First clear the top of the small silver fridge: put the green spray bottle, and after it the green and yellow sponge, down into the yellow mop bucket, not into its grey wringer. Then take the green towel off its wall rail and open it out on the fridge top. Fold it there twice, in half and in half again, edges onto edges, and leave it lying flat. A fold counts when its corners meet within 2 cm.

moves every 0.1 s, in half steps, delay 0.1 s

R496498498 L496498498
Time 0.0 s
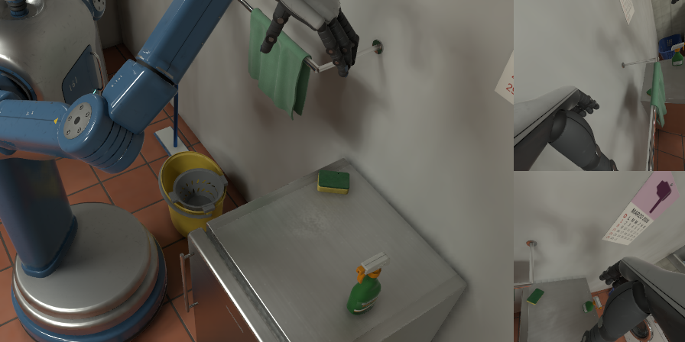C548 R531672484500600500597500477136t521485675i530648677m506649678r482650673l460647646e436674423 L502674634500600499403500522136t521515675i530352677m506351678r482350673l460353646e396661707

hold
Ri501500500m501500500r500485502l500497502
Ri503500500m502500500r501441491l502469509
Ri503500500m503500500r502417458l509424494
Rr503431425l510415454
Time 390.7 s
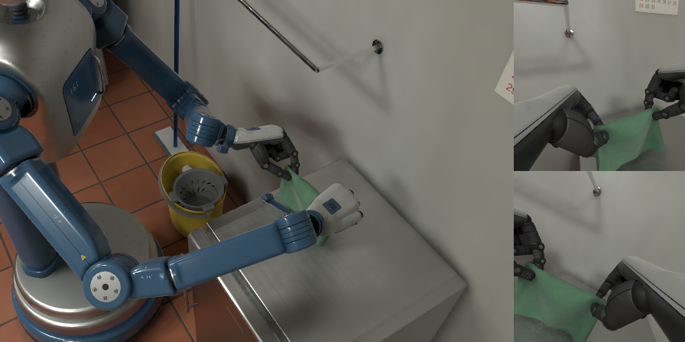C548 R562794474518590540574461554000t523556674i523582677m510564589r486561580l469559572e427784415 L535794509557575466421538451000t525443675i524420677m510436589r486439580l469441572e453819610

hold
hold
hold
hold
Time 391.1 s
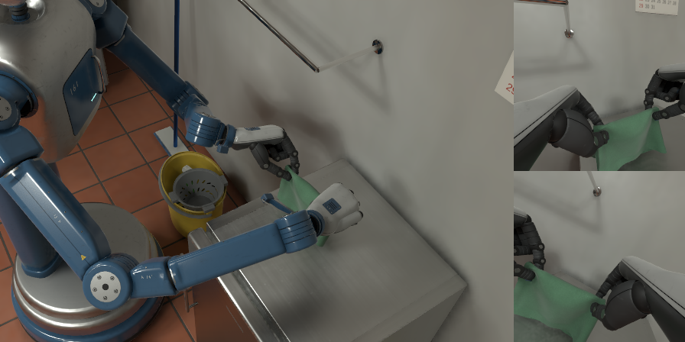C548 R562794474518590540574461554000t523556674i523582677m510564589r486561580l469559572e427784415 L535794509557575466421538451000t525443675i524420677m510436589r486439580l469441572e453819610

hold
hold
hold
hold
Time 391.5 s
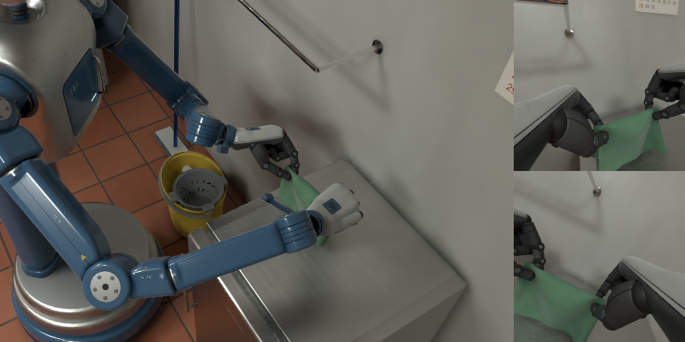C548 R562794474518590540574461554000t523556674i523582677m510564589r486561580l469559572e427784415 L535794509557575466421538451000t525443675i524420677m510436589r486439580l469441572e453819610

hold
hold
hold
R498516504 L498516504
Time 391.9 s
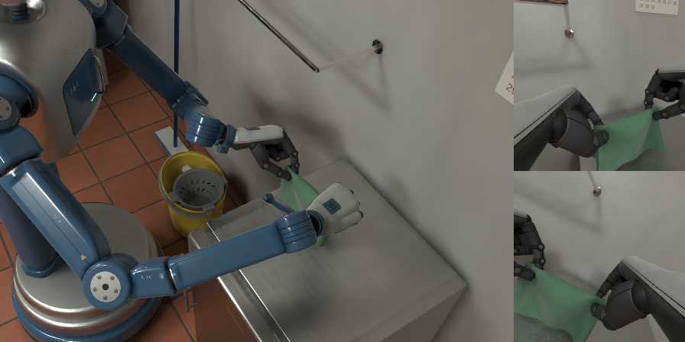C548 R562794474518590540574461554000t523556674i523582677m510564589r486561580l469559572e427784415 L535794509557575466421538451000t525443675i524420677m510436589r486439580l469441572e453819610

R498536504 L497536502
R490548497 L488548497
R480540490 L479540488e481514501
R465526479 L465526479e485510489
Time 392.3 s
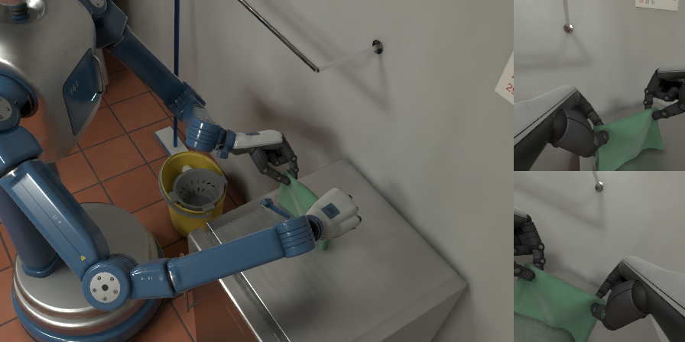C548 R561800474518590540574461555000t523556674i523582677m510564589r486561580l469559572e426787416 L534800509557575466421538452000t525443675i523420677m510436589r486439580l469441572e450822611

R455512471 L456514470e486510478
R450506465 L451508466e487510468
R451508466502500499500 L450508465502498499500e487508465
R451514466504500495500 L450514465505496496500
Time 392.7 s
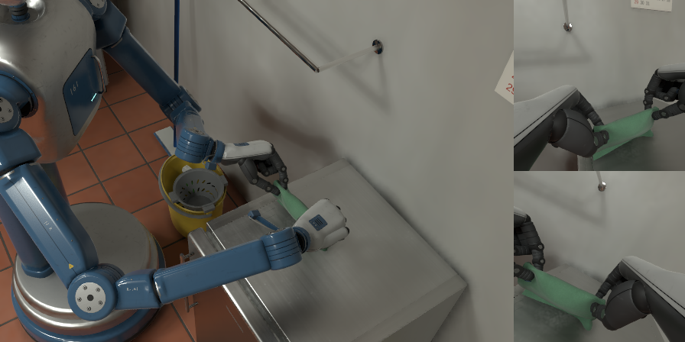C548 R555804469519590539574461554000t523556674i523582677m510564589r486561580l469559572e417790411 L527804504557575466421538451000t525443675i524420677m510436589r486439580l469441572e446824607

R450520465505500489500 L450518462507496493500
R447526464505500484500 L449526463510494490500
R444530464508500480500 L447530461512492486500
R444534464508500477500 L447532461514490485500e484506457
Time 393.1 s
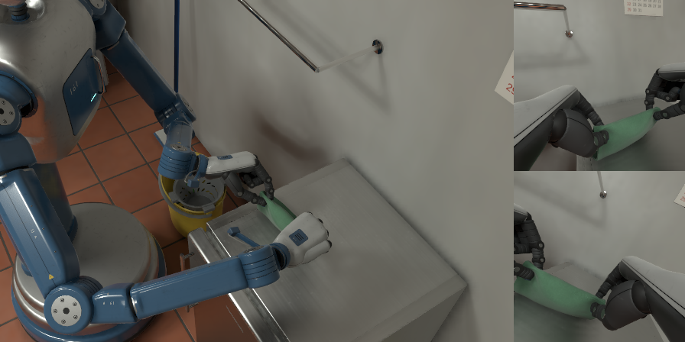C548 R544808460526587541571454553000t523556674i523582677m510564589r486561580l469559572e403796406 L516808495562573472425544451000t525442675i523419677m510436589r486439580l469441572e442826600

R447536464508500477500 L447532461514490485500e484502455
R451534466508500480500 L451530464512492486500e483502456
R453532470505500484500 L454530467509492489500e466512456
R460528475505498489500 L460526472505496494500e463514463
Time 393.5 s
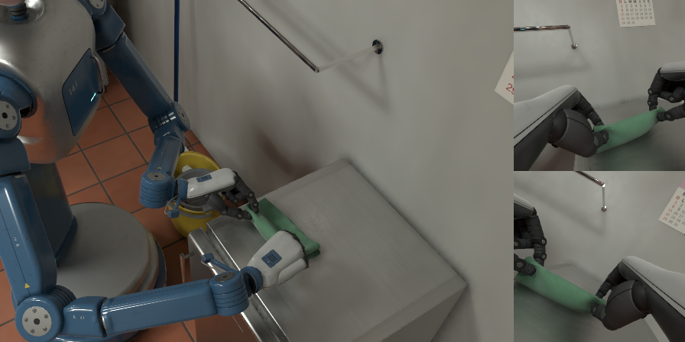C548 R534815453540580545563440550000t523556674i523582677m510564589r486561580l469559572e386805405 L507815488571568483434556451000t525442674i523419677m510436589r486439580l469441572e438827591

R468524479 L466522477503498498500e475508472
R473520483502498499500 L473518483e502494482
R477518485500500500500 L477518485e518486487
R484510492 L486508491e519488492
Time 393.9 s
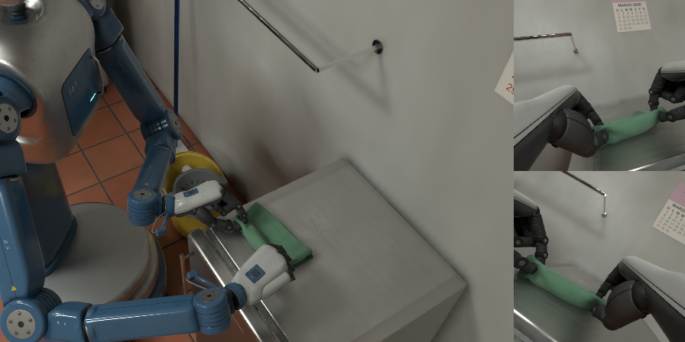C548 R527820448544577547559436549000t523556674i523582677m510564589r486561580l469559572e377809406 L500820483574566487437560451000t525442674i523419677m510436589r486439580l469441572e434829586

hold
L497498502
hold
hold
